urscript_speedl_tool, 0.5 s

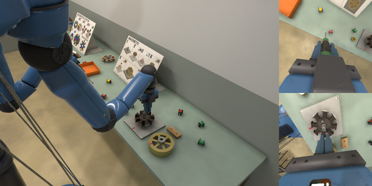R 46 710 830, 0 100 1, 87 0 49, 6. L -334 593 1027, 33 85 41, 78 0 -63, 30. Base. Camera 836, 0 59 81, 100 -1 0

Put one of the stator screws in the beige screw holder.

speedl(in_tool([0.031, 0.000, 0.000, 0.01, 0.01, -1.85]), a=5) # right
rq_move(210) # right
speedl(in_tool([0.000, 0.000, 0.000, 0.00, 0.00, 0.00]), a=5) # left
rq_move(254) # left
set_base([0.000, 0.000, 0.000])
